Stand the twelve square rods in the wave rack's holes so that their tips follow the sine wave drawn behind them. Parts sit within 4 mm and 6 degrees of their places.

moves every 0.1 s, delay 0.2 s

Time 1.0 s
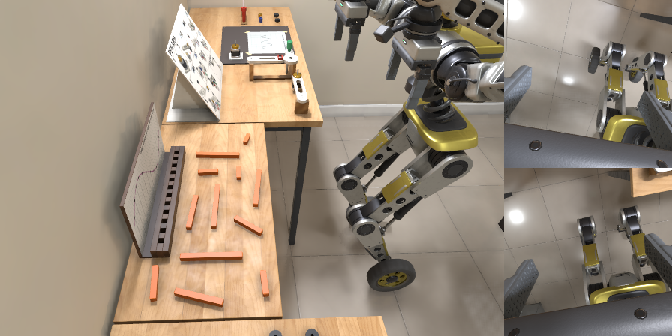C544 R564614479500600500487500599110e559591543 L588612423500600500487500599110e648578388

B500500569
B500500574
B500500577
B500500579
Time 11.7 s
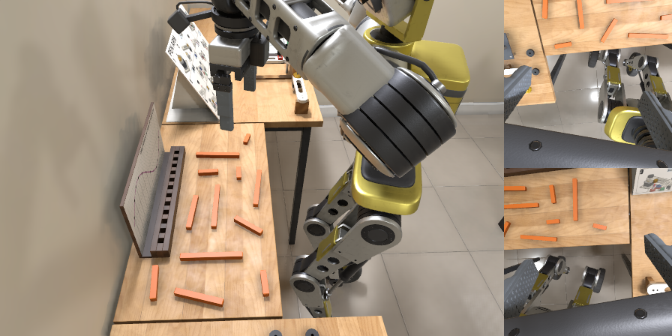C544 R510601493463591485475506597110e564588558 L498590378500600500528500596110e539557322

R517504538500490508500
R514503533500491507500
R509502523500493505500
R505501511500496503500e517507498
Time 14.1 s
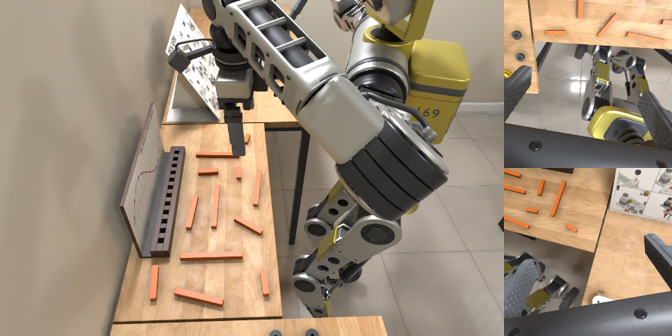C544 R521605521450582472451499587110e582619559 L501602373508599509504491600110e538573313

L505520493503489495497e507523492
L505520493503489496500e518508494
L505519493503489496500
L506521492503489495491
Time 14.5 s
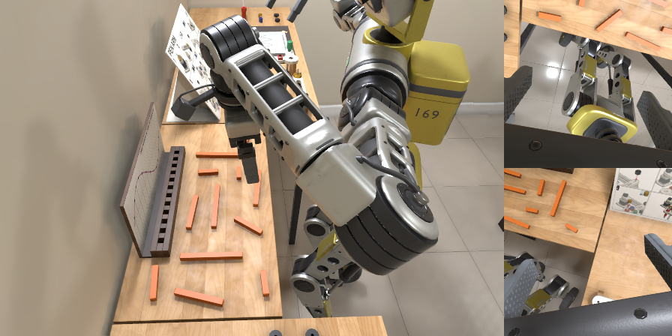C544 R521604521450582472451500587110e582619559 L503612370513598517485485598107e543583310

L505524491504487495500
L505527490505484495492
L506528490505483494500
L505528491505484494491
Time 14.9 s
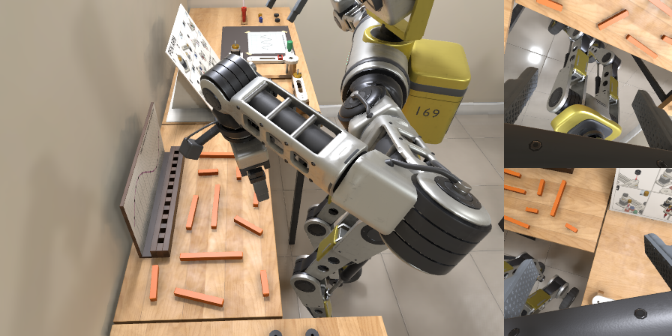C544 R521605521450582472451499587110e582619559 L505622366516595526465481592090e556577310

L504528491505484494500
L504528491505484494492
L504528491505484494500
L504528492504484494491
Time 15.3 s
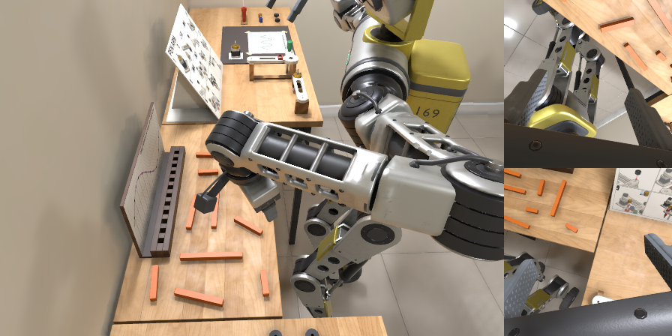C544 R521605521450582472451499587110e582619559 L507634362517591537442478578073e563574311

L503528492504484494500
L504527492505484494492
L504526492505484494500
L503526493505484494491
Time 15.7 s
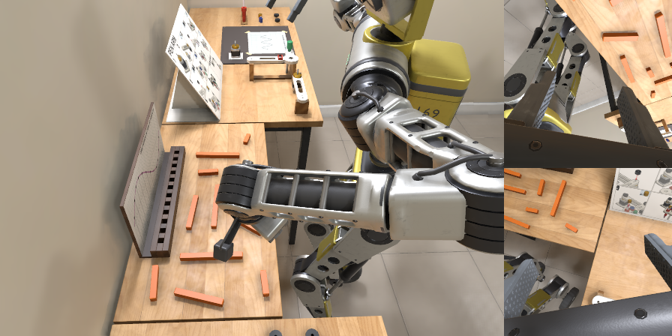C544 R521605521450582472451499587110e582619559 L509646359514587548423480560056e565573312

L502526495505484494500
L502525495505484494492
L502524494505484494500
L501523494505484494495
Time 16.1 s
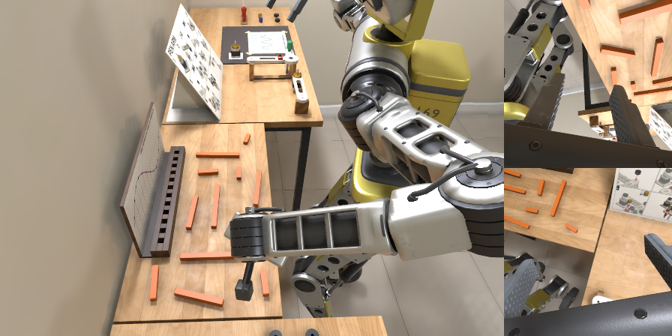C544 R521605521450582472451499587110e582619559 L510658356509581558409483538039e564575311

L500523495505484494500
L500523495504483494500
L500522495504483494500
L500521496505484494500
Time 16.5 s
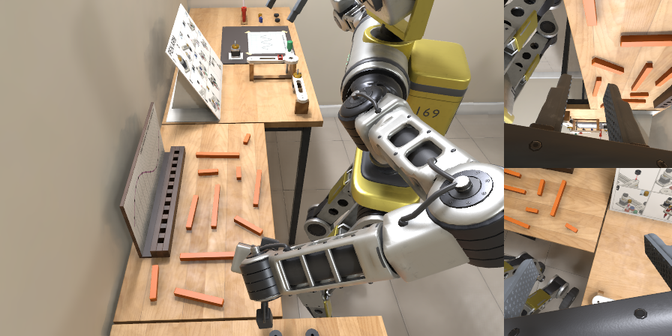C544 R521605521450582472451499587110e582619559 L511668354501575566401490513035e562578310

L500519497504487495500
L500517498503490496500
L500518498502494498500
L501518498
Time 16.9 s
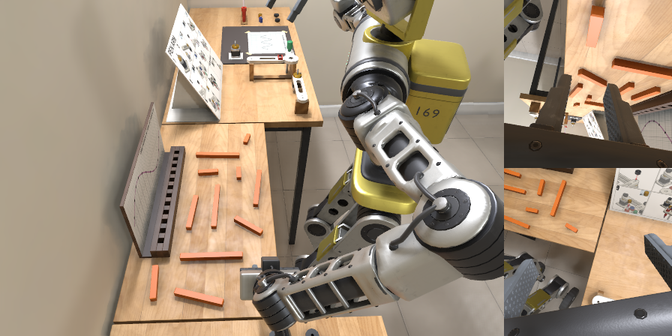C544 R521605521450582472451499587110e582619559 L511677352493571570400498491035e560582309

L500514499
L500509500
L500505500
L500501500
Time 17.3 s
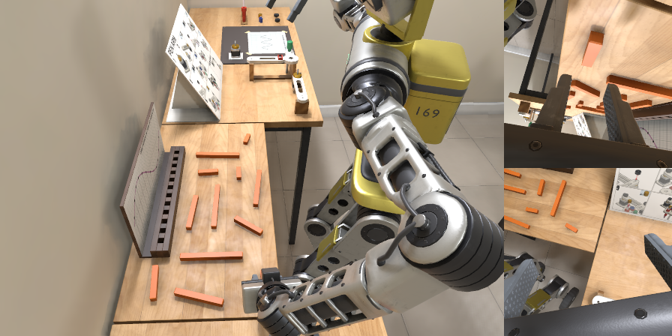C544 R521605521450582472451499587110e582619559 L511684351491570570401500488035e557586308

hold
hold
L500505500500500499500
L501510501
L501512502
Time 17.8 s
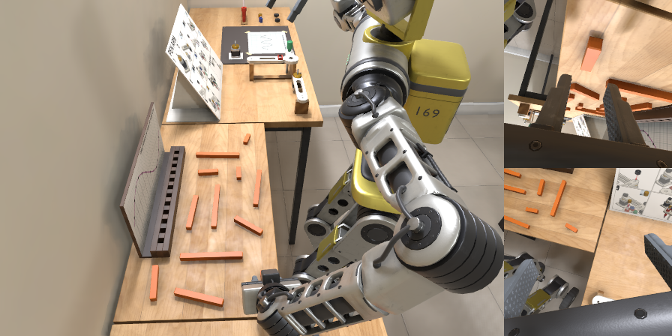C544 R521605521450582472451499587110e582619559 L511685351491571570401500488035e556587308

L500513501
L500513501499501500500
L500511502
L501509502
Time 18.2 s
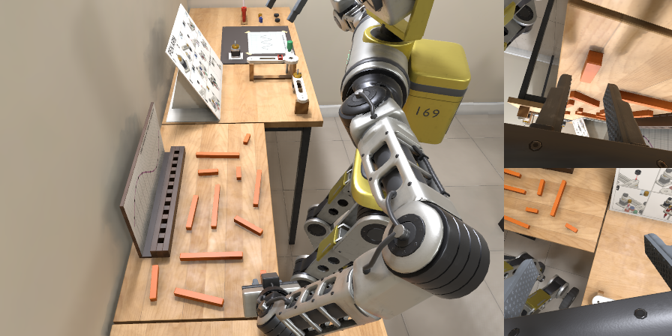C544 R521605521450582472451499587110e582619559 L511690352492571570401500488035e552590307

L500507501
L500505500
L500503500
L500502500
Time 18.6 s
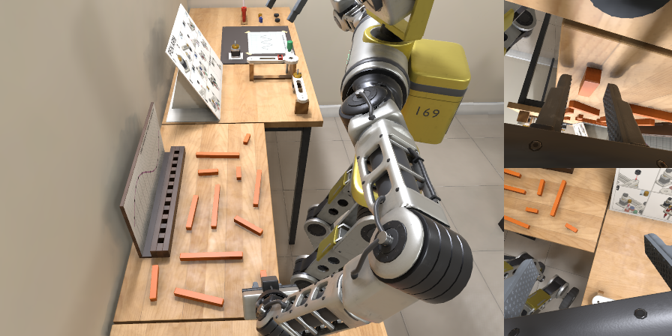C544 R521605521450582472451499587110e582619559 L511694353492571570401500489035e550592307

hold
hold
L500500501500500500466
hold
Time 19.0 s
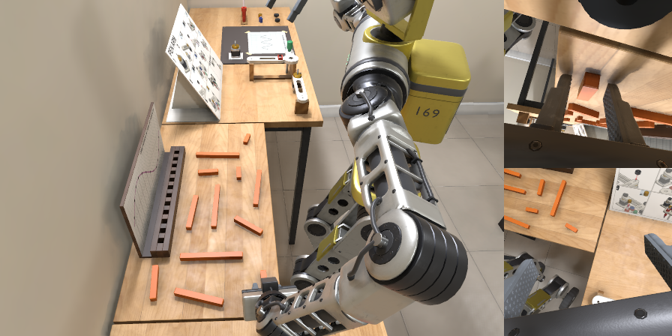C544 R521605521450582472451499587110e582619559 L511694353492571570401500489035e550592307

hold
hold
hold
hold
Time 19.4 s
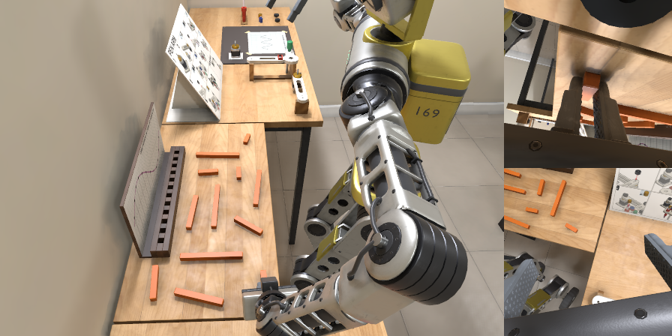C544 R521605521450582472451499587110e582619559 L511694353492571570401500489013e549592307

L500491501
L500481503
L497473508498502502500
L494471514496504504500
L491473521493507506500
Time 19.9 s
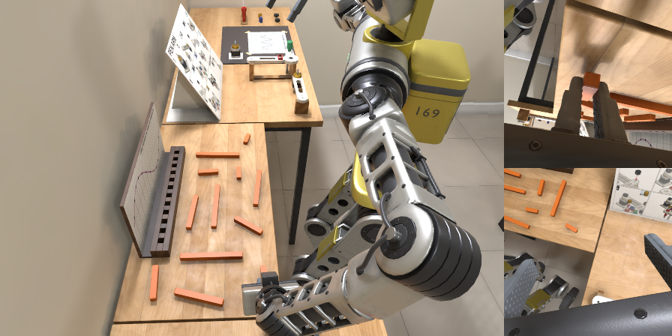C544 R521605521450582472451499587110e582619559 L511687355492572569401499490013e554588308

L488477527491510508500
L486481530489511509500
L484485533489511510500
L484488536490511510500
